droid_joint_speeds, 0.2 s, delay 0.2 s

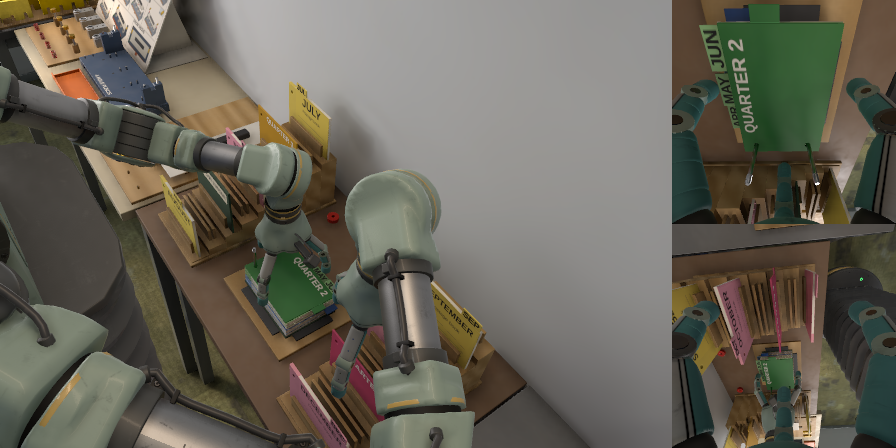R joints 61 54 -56 121 131 -135 -33, 417 -282 255, 0 0 -100, -81 59 0, 138, tips 0 -77 147, 66 38 147, -67 39 146. L joints 47 8 -64 86 89 -125 136, 462 1 69, -1 0 -100, -88 -48 1, 137, tips 0 75 147, 65 -40 146, -68 -39 147. Torso joints 481. Base. Camera 136 -542 870, 43 53 -73, 81 -58 5

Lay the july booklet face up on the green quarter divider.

[0.00, 0.00, 0.00, 0.00, 0.00, 0.00, 0.00, 0.03, 0.000, 0.000, 0.000, 0.000, 0.000, 0.000, 0.000, 0.000, 0.000, 0.14, 0.03, -0.07, 0.08, 0.20, -0.05, 0.16, 0.03, 0.000, 0.000, 0.000, 0.000, 0.000, 0.000, 0.000, 0.000, 0.000, 0.000, 0.000, 0.000, 0.00]
